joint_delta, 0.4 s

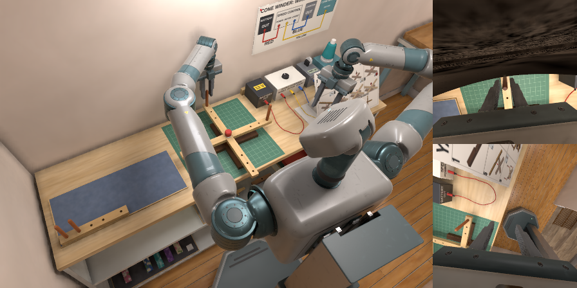R joints 135 73 -122 131 -67 85 -50, 407 -351 249, -3 14 -99, -97 -25 0, 60. L joints 92 1 -92 46 93 -90 50, 766 0 150, 0 0 -100, 9 -100 0, 29. Torso joints 732. Base. Camera -155 410 1101, 54 -27 -80, -42 -90 3

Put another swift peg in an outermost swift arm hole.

L530495520489507463495500 B500500500
